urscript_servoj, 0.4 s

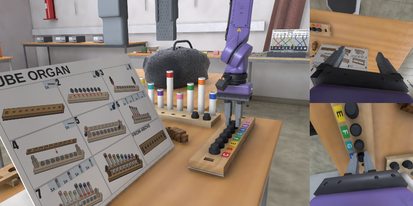R joints 113 19 23 123 67 34 -4, 335 -170 50, -1 0 -100, 100 7 -1, 19. L joints 153 106 45 144 -27 -145 103, 301 330 327, 0 0 -100, 0 100 0, 94. Torso joints 817. Base. Camera 102 604 330, 54 -80 -27, -83 -56 -2
servoj([1.9654, 0.3295, 0.3984, 2.1497, 1.1665, 0.5972, -0.0752]) # right
rq_move(203) # right
servoj([2.6751, 1.8418, 0.7822, 2.5082, -0.4631, -2.5293, 1.8027]) # left
rq_move(0) # left
set_torso([0.817])
set_base([0.000, 0.000, 0.0000])

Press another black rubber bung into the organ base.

servoj([1.9439, 0.3213, 0.3968, 2.1301, 1.1682, 0.5957, -0.0777]) # right
rq_move(255) # right
servoj([2.6800, 1.8344, 0.7760, 2.5048, -0.4662, -2.5219, 1.7995]) # left
set_base([0.000, 0.000, -0.0001])
